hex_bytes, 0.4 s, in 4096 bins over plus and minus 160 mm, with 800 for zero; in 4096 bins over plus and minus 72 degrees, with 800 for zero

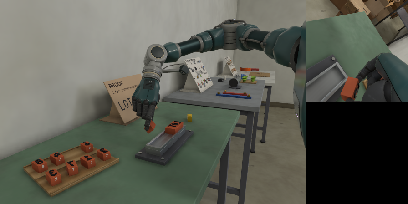R -17 235 636, -12 99 3, -15 1 -99, 19, tips 15 24 124, 14 71 125, 6 45 63, -10 43 56, -22 42 51. Camera 1227, 0 25 97, 100 1 0

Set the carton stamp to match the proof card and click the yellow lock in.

8A37BC7EC895708A89F67800800800800800800800800800800800800800800800
